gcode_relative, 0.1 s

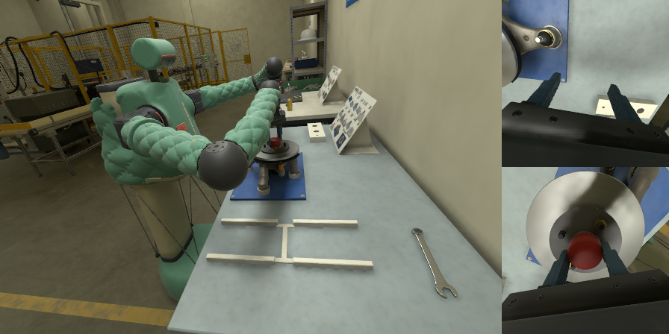R 587 -37 172, 0 0 -100, -68 -73 0, 52. L 572 246 242, 0 0 -100, 6 100 0, 80. Base. Camera 729 -973 535, -24 86 -45, 97 21 -12

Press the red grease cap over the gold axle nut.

T1 G91 G1 X0.0 Y0.5 Z-0.7 A0.0 B0.0 C0.0 S42.5
